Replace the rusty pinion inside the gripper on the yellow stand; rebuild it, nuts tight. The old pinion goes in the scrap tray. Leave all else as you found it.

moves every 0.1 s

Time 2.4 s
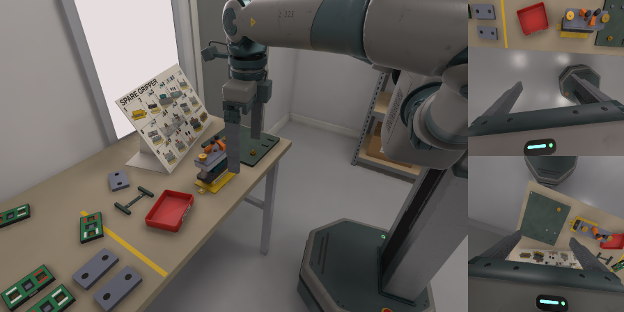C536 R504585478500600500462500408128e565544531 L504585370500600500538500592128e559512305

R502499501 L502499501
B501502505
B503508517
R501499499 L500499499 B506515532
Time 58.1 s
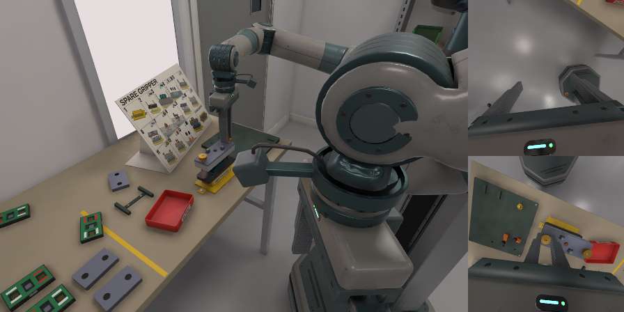C536 R491619438501600499474500404023e526555516 L522585290500600500497500600128e599512253

R500499502500428501500
R500499501501428501500
R500499501501430501500e498504498
R500499501501441500500
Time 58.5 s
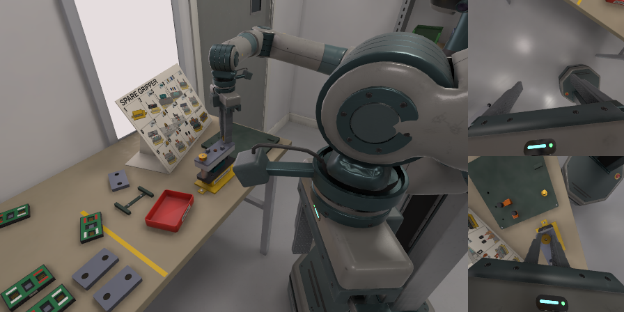C536 R491619438500600500543500410023e526558516 L523585290500600500497500600128e599512253

R500499501500455500500
R500499501500470500500
R500499501500482501500
R500497501500491501500
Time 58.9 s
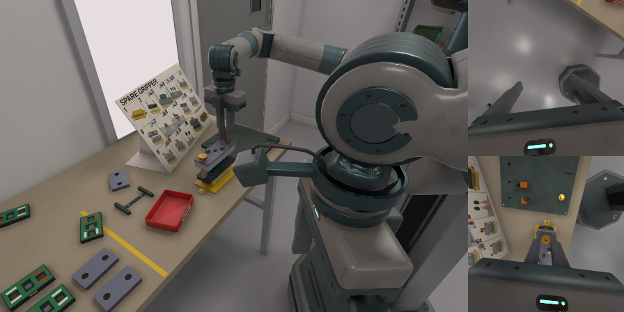C536 R491619438501600500583500444023e526559516 L522585290500600500497500600128e599512253

R500495501
hold
hold
R501498501
hold
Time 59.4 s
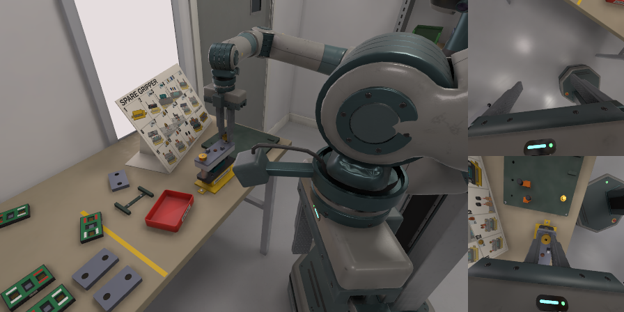C536 R491618438500600500585500447023e526558516 L522585290500600500497500600128e599512253

hold
R501497501500500500500
R501494501
R501491501
R501489501500502500500
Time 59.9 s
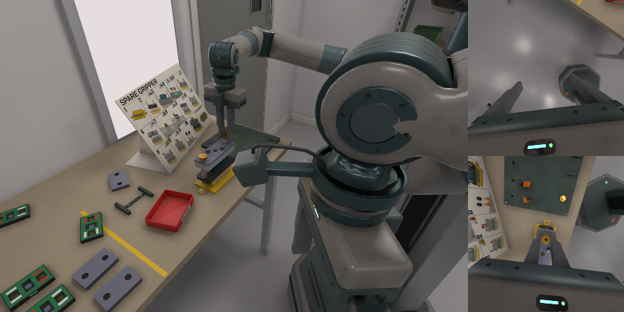C536 R491617439500600500585500447023e526558516 L522585290500600500497500600128e599512253

R502487503500511500500
R504486506500524500500
R510489513500540500500
R515494520500553500500e514492519
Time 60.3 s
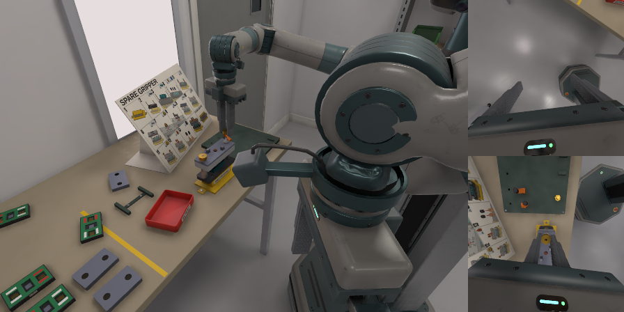C536 R492613440500600500571500429023e527555517 L522585290500600500497500600128e599512253

R518504525500561500500e517495523
R519514526500564500500e518500525
R517524523500565500500e515506521
R513531519500565500500
